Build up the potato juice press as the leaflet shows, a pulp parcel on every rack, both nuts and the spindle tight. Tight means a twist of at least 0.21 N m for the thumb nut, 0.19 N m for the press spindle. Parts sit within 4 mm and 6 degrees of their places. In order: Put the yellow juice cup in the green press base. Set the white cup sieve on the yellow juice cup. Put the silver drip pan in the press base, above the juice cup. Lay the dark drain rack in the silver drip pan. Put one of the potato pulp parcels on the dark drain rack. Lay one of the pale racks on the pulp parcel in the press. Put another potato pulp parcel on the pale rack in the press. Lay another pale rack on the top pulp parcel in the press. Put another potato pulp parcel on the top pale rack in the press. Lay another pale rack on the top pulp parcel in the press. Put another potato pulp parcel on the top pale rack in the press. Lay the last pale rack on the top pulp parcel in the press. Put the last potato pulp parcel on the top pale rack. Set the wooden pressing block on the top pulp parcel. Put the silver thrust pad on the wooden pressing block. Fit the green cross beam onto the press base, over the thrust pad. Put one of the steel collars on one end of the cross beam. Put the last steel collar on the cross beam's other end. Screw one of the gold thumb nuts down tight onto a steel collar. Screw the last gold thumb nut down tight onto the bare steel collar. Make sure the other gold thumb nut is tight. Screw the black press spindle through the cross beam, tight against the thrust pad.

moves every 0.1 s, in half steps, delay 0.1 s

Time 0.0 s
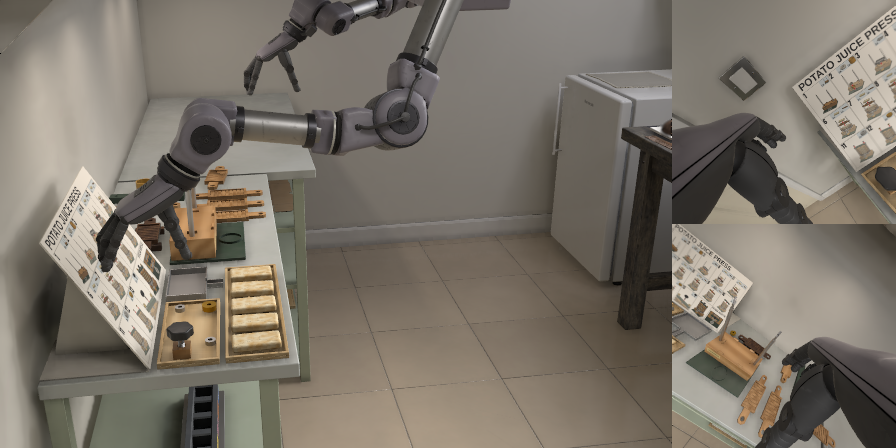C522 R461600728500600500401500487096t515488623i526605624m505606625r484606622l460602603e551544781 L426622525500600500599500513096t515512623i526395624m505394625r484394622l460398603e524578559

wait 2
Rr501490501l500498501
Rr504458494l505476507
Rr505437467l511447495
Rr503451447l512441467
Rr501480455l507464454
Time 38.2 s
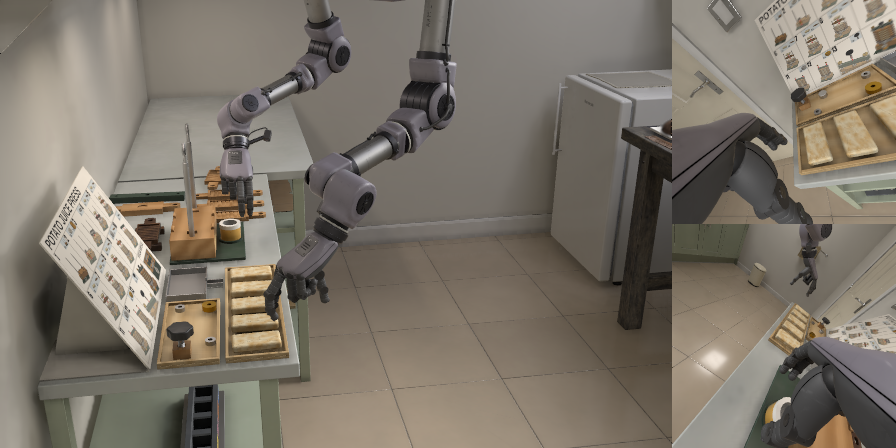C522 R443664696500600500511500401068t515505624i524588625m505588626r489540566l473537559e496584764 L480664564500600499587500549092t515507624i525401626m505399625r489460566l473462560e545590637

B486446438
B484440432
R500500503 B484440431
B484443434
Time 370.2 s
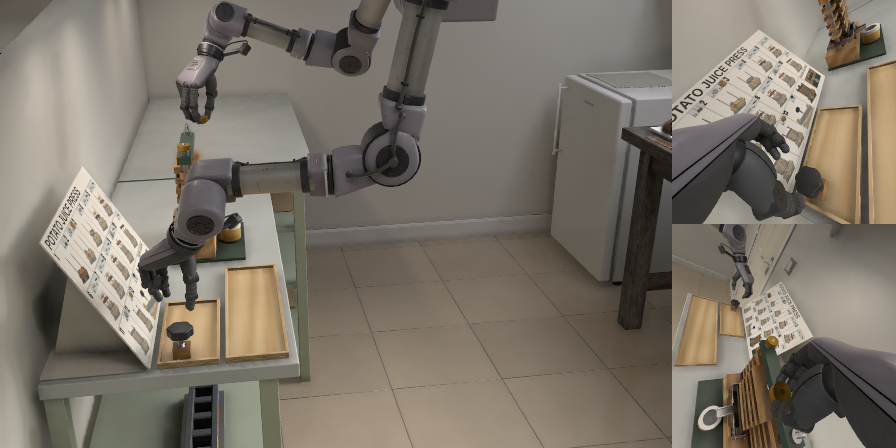C522 R419609700501600500447500415020t515532623i522568625m505566625r488543556l472540550e507574711 L427657557500600500580500440054t515488624i524419625m505419625r489460566l473462559e522591554

R459502546500478500500
R480502523
hold
R500502500503500500500
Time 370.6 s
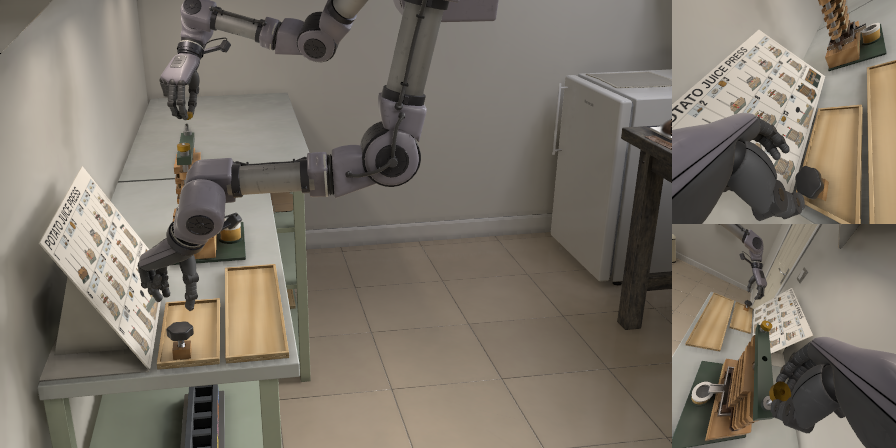C522 R409610711500600499462499408020t515532623i522568625m505566625r488543556l472540550e491566709 L427657557500600500580500440054t515488624i524419625m505419625r489460566l473462559e522591554

hold
hold
hold
hold
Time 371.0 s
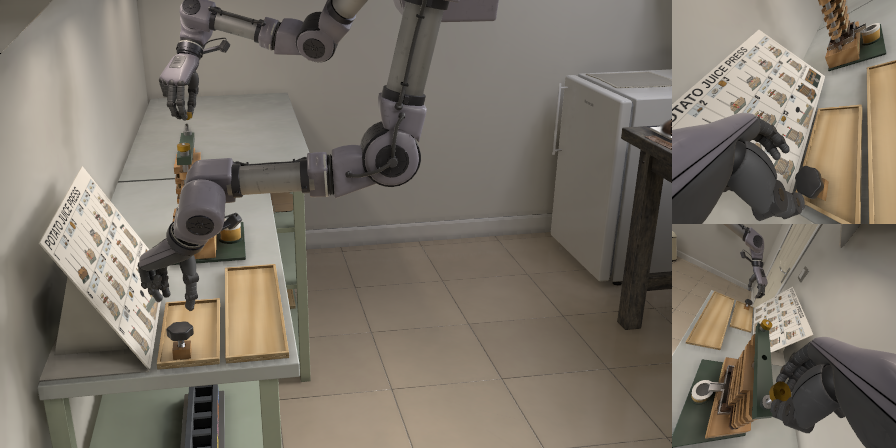C522 R409610711500600500462500407020t515532623i522568625m505566625r488543556l472540550e491566709 L427657557500600500580500440054t515488624i524419625m505419625r489460566l473462559e522591553

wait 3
R498508501
R498516501
R497514500
hold
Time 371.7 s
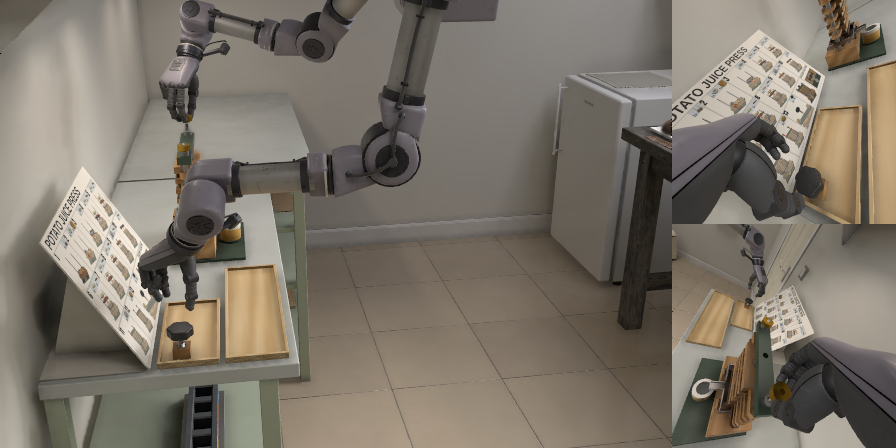C522 R409612711500600500462500408020t515532623i522568625m505566625r488543556l472540550e491566709 L427657557500600500580500440054t515488624i524419625m505419625r489460566l473462559e522591553

hold
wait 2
R500502500498500501500
R501506502
R501510502
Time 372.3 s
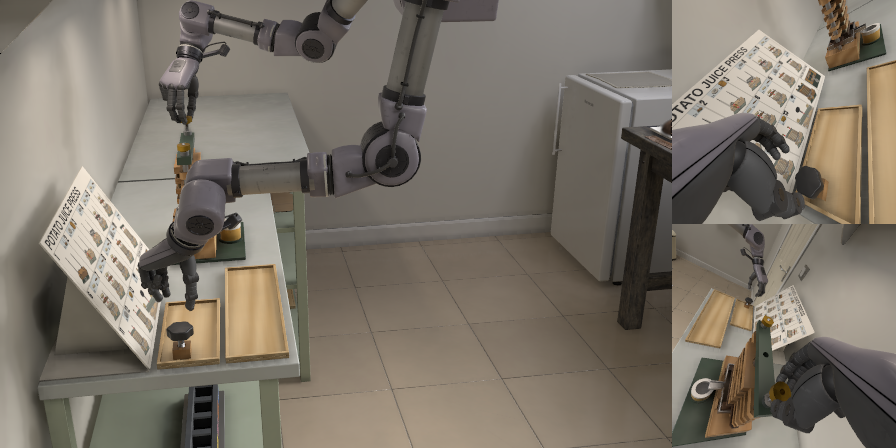C522 R409612711500600500462500408020t515532623i522568625m505566625r488543556l472540550e490566708 L427657557500600500580500440054t515488624i524419625m505419625r489460566l473462559e522591553

R500510500
R499510498
R500508500
R500510500
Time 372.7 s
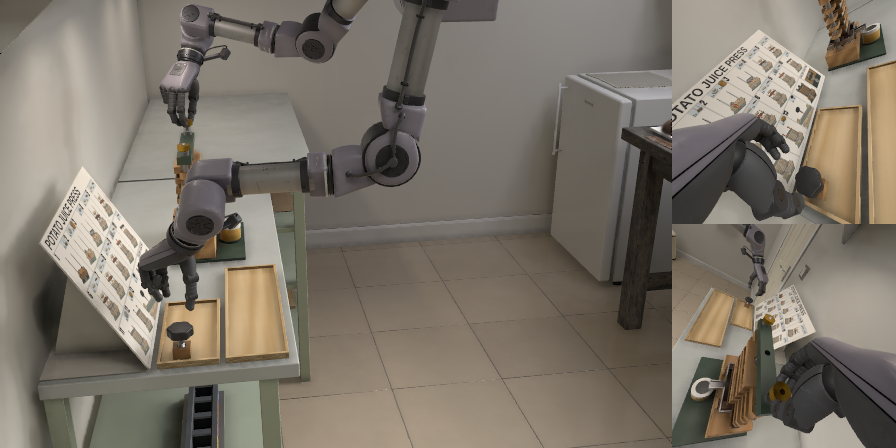C522 R409615711500600500462500408020t515532623i522568625m505566625r488543556l472540550e490566708 L427657557500600500580500440054t515488624i524419625m505419625r489460566l473462559e522591553

R500510500
R500510500
R502508499
R500500500
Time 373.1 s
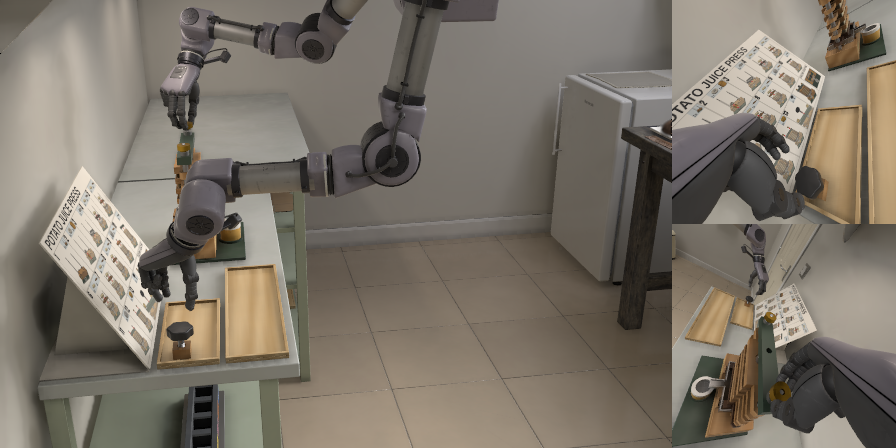C522 R409616711500600500462499408020t516532623i522568625m505566624r488543556l472540550e490566708 L427657557500600500580500440054t515488624i524419625m505419625r489460566l473462559e522591554

hold
R499500498
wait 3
R498500497500504500500t502518494i499490498m500492498
R498500494500508500500t501504499i500498500m500498500
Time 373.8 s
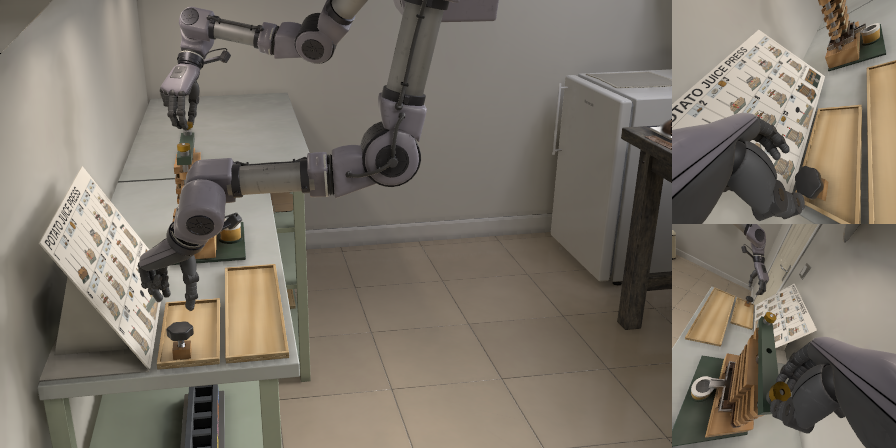C522 R409616711500600500462500408020t515532623i522568625m505566624r488543556l472540550e490566707 L427657557500600500580500440054t515488624i524419625m505419625r489460566l473462559e522591554

R497500492500514500500t500499500i500501500m500501500
R497500492500516500500
R498502494500512500500i500502500m500502500
R499502496500508500500t501502499i500502500m500502500
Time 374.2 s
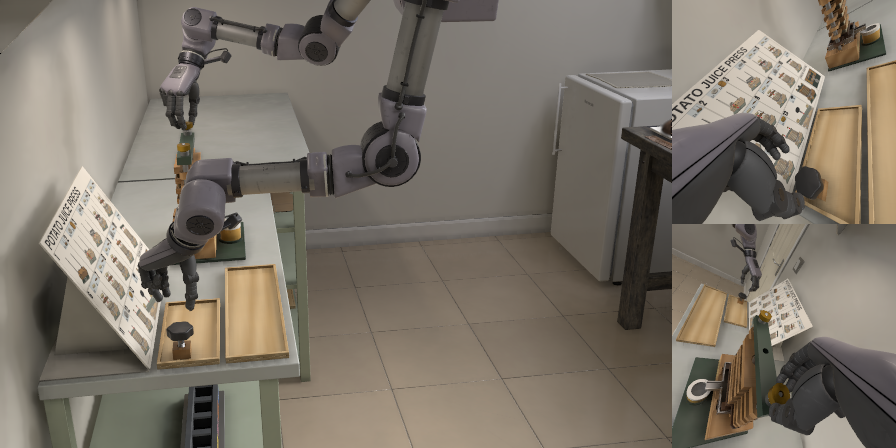C522 R408616710500600500454500411026t515527624i522569625m505566625r488543556l472540550e492568708 L427657557500600500580500440054t515488624i524419625m505419625r489460566l473462559e522591554

Rt501501499i500503500m500503500
Ri500502500m500502500
Ri500501500m500501500
Rt501498501i500496500m500497501r500497511l501498509
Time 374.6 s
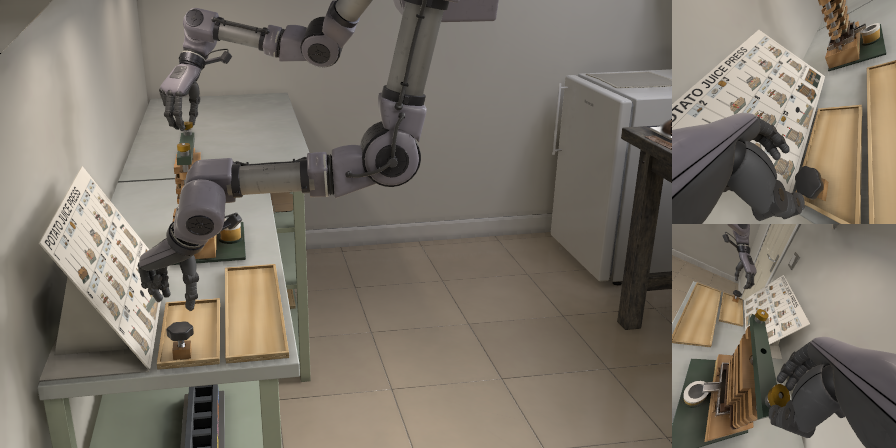C522 R408616710500600500451500413030t515525624i523572625m505570625r488543556l472540550e493569708 L427657557500600500580500440054t515488624i524419625m505419625r489460566l473462559e522591553

Rm500496501
Ri500496500m500495500r500499508
Ri500496500m500495500
Ri500496500
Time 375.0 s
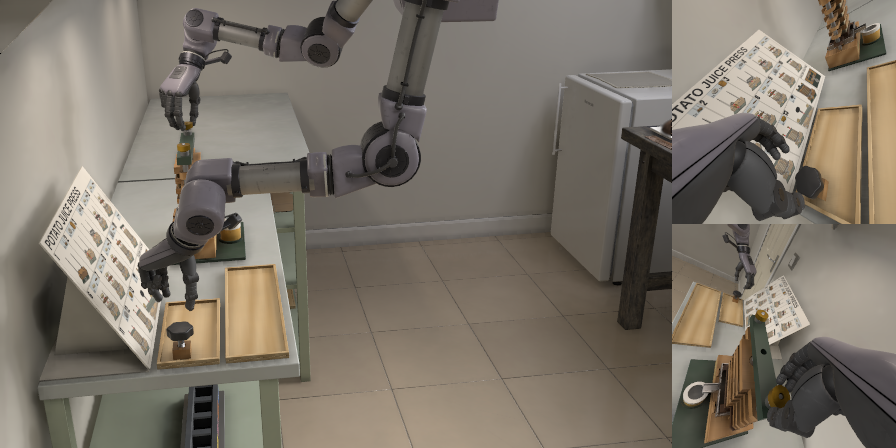C522 R408616709500600500451500413029t515523625i522568625m505566626r489540566l473538559e493569707 L427657557500600500580500440054t515488624i524419625m505419625r489460566l473462559e522591553

Rt500504499i500499500m500499499
Rt501516496i500495498m500494497r500500498l500500499
Rt502524493i499491497m500490495r500500497l500500497
Rt502519495i499493498m500491497r500500497
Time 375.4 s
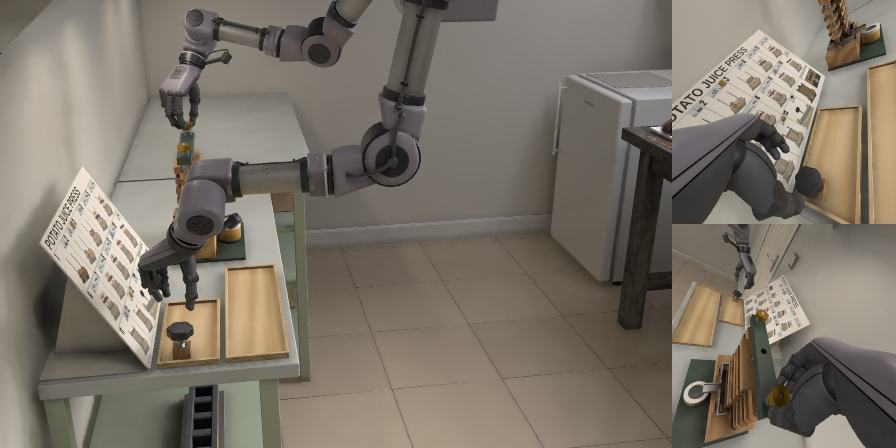C522 R408616710500600500451500413023t515526624i522564625m505562625r489540565l473538559e493569708 L427657557500600500580500440054t515488624i524419625m505419625r489460566l473462559e522591553

Rt502521494i499491497m500490496r500500497l500500498
Rt503523493i499490497m500490496r500500497l500500498
Rt503524493m500489496r500500497l500500498
Rr500500497l500500498
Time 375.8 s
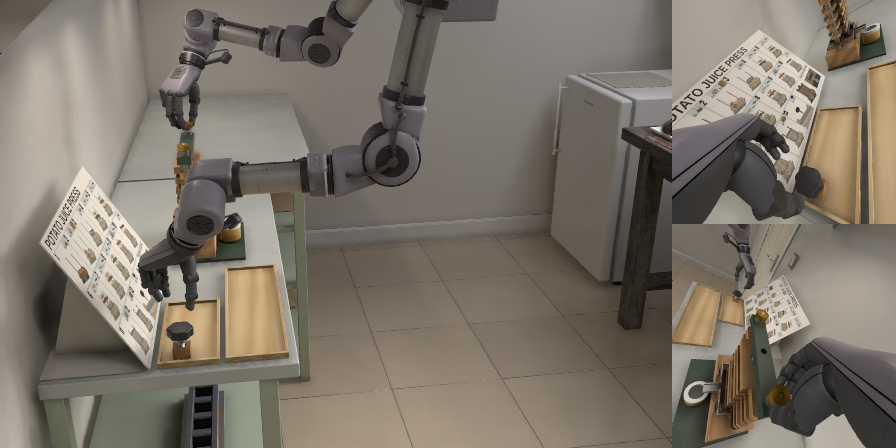C522 R408616710500600500451500413021t514527624i522563624m505562625r489540561l473538555e493569708 L427657557500600500580500440054t515488624i524419625m505419625r489460566l473462559e522591553

R499500498500524500500r500501497l500501498
R498500501500566500500
R500500500500598500500r500501498l500501498
R500500500500608500500t503521494m500490496r500501498l500501498
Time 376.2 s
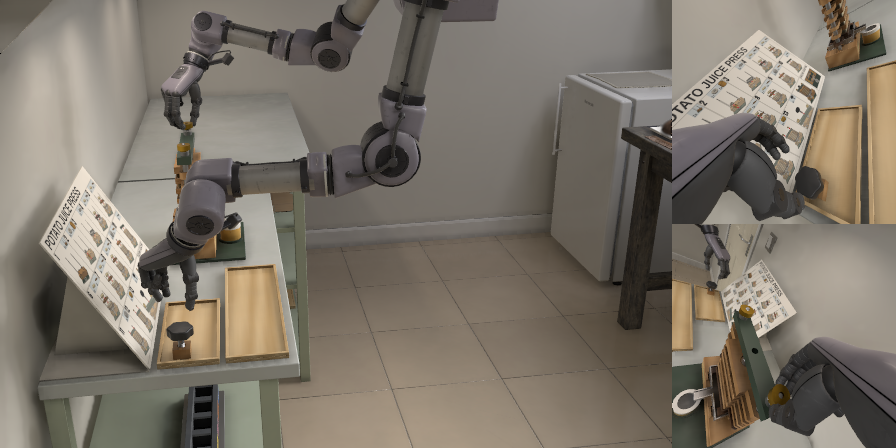C522 R408616710501600500427501431021t515527624i522564625m505562625r488541558l473539553e499572708 L427657557500600500580500440054t515488624i524419625m505419625r489460566l473462559e522591553

R499500498500608503500t503519495i499492498m500491496
R499500498501608502500t503518495r500501499l500501499
R500500500501608502500t502517495i499493498m500492496
R500500500500610500500t502516496m500493497
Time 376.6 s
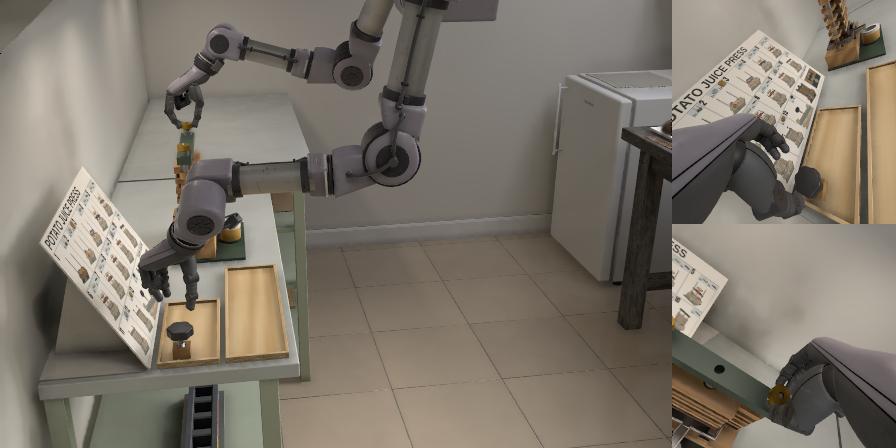C522 R408616710500600499400500501021t515526624i522564625m505562625r488542556l472540551e510581700 L428657557500600500580500440054t515488624i524419625m505419625r489460566l473462559e522591553

R500500500502612499500t502515496i500494498
R499500498502612499500
R499498498503608498500
R499498498503608498500t503516496i499493498m500492497
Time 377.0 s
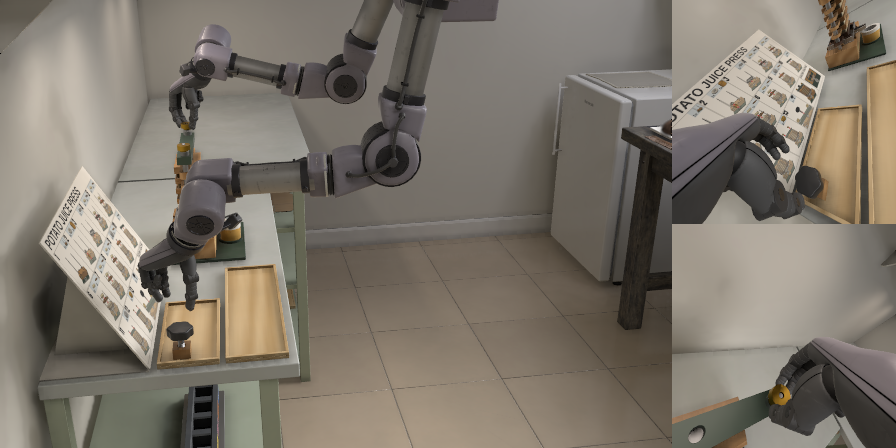C522 R408616710499600498431501572022t515527624i522564625m505562625r488543556l472540551e506585682 L427657557500600500580500440054t515488624i524419625m505419625r489460566l473462559e522591554

R499498498502608499500
R499498498502608499500t503517495i499492498m500491496
R499498498500612497500t501509498i500496499m500495498
R499498498500610497500t499500500i500500499m500500501
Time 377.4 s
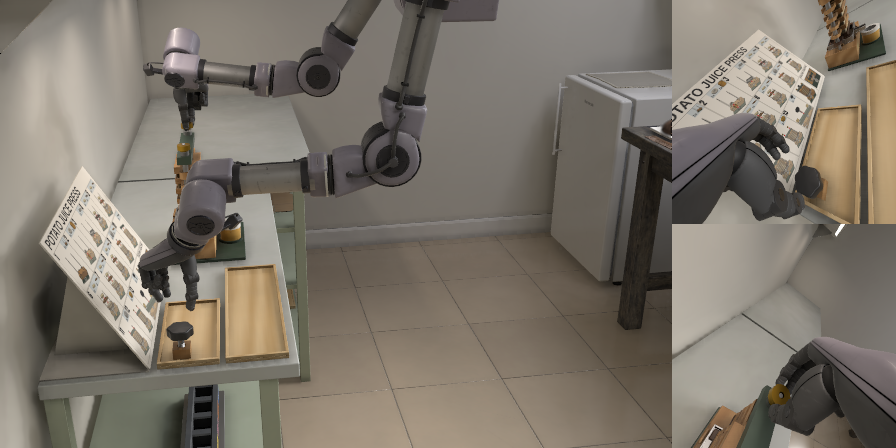C522 R408616710499600499501501600022t515527624i522564625m505562625r488543556l472540551e491579672 L428657557500600500580500440054t515488624i524419625m505419625r489460566l473462559e522591554

R499498498500586497500t500499500i500501500m500501500
R499496498500544497500
R502500499500490497500t501499500i500501500m500500499
R502502499500436497500i500501500
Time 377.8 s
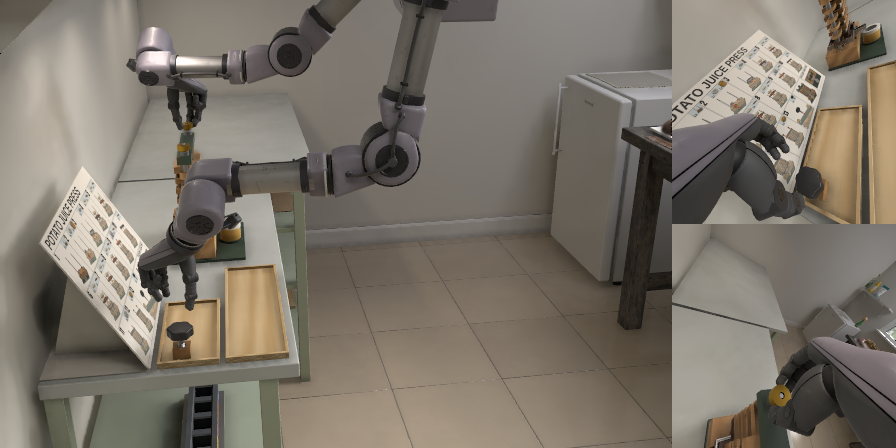C522 R408616710499600500548501588026t515525624i522566625m505565626r488543556l472540551e476568671 L427657557500600500580500440054t515488624i524419625m505419625r489460566l473462559e522591554

R502504499499402498500t500496500i500504500m500503499
R500502500500394500500t500497500i500505500m500507499r500498505l500499504
R498500501501392502500t500499500i500504500m500507499r500499505l501497505
R500500500501390502500i500501500m500503500r500500506l501498506
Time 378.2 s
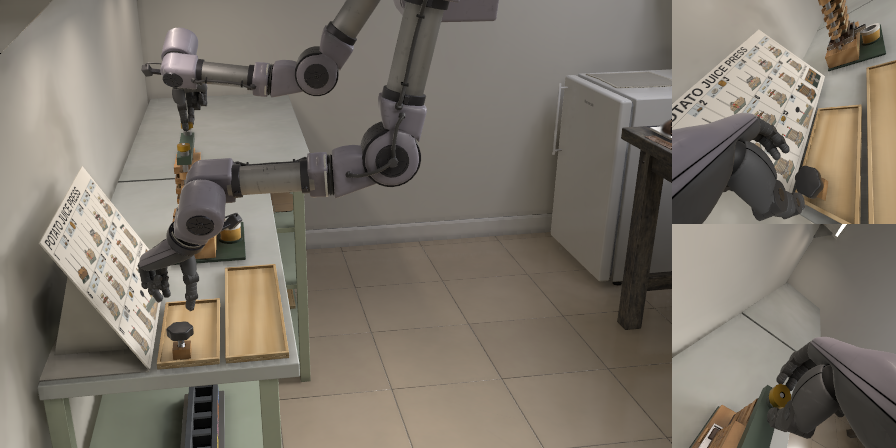C522 R408616710500600499482501598033t515522624i523570625m505570625r488541559l472539553e490579671 L427657557500600500580500440054t515488624i524419625m505419625r489460566l473462559e522591553

R500500500500390500500r500499505l500499504
R500500500500390500500m500499501r500499504l500500503
R498500501498392501500r500499503
R501502502498390501500
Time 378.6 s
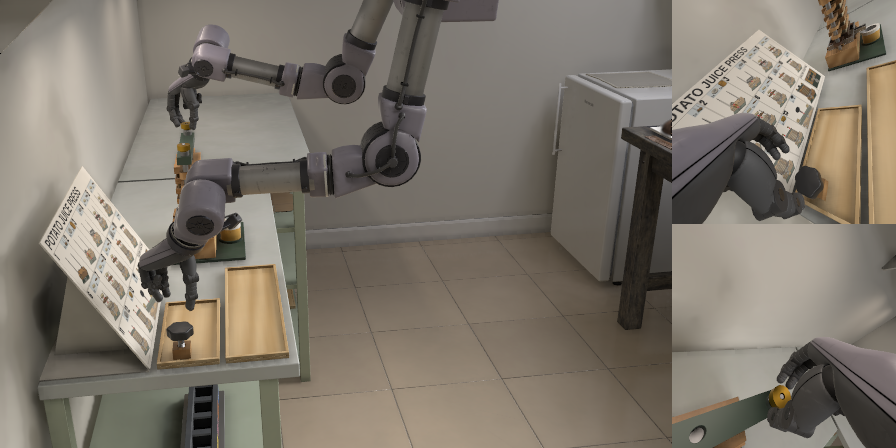C522 R408616710500600501418500557034t515523624i523571625m505572625r489540565l473538559e505585681 L427657557500600500580500440054t515488624i524419625m505419625r489460566l473462559e522591553

R501500502498390501500
R500500500497392500500
R500500500496394498500
R498500501497392500500
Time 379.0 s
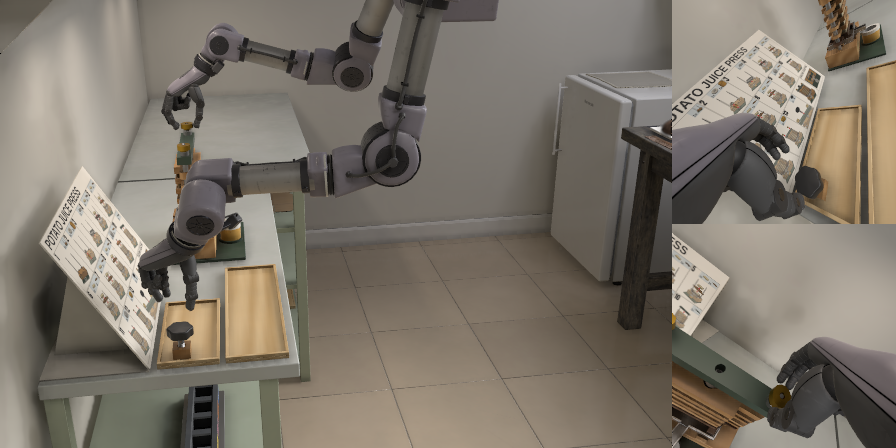C522 R408616710500600501402500482034t515523624i523571625m505571626r489540566l473538559e510582699 L427657557500600500580500440054t515488624i524419625m505419625r489460566l473462559e522591553

R498498501497392500500t500504500i500498500m500496500
R500498500496390498500t500505500i500496500m500494500
R500496500496414498500t500505500m500494500
R499496498494454499500t500499500i500496500m500495500
